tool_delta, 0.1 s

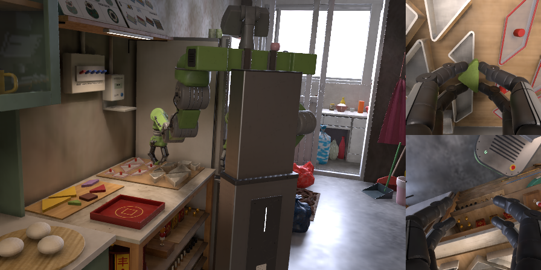R 167 507 1725, 0 100 0, -60 0 -80, 60, tips 18 -38 147, 18 37 147, -18 37 147, -18 -38 147. L -221 546 1887, 0 100 0, -95 0 32, 12, tips 18 13 146, 18 -15 146, -18 -15 146, -18 15 146. Base. Camera 616, 1 20 98, 100 -5 0

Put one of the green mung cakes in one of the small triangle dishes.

R500500500500500500501t500500500i500500500m500500500r500500500 L501500501500500500488t500490496i500516494m500515494r500486494 B500500500
